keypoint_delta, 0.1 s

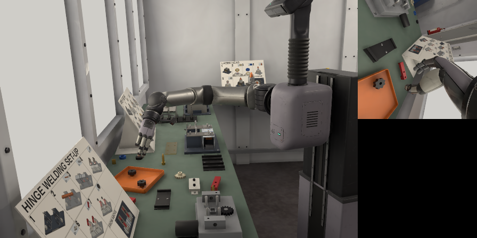R -151 403 1107, -38 92 -4, -2 -5 -100, 40, tips 12 13 105, 20 65 105, 5 66 105, -8 34 55. Base. Camera 1403, -1 25 97, 100 5 0

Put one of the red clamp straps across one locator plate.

R462506446508500501492500524t500504500i500498500m500497500r500500501 B500500500
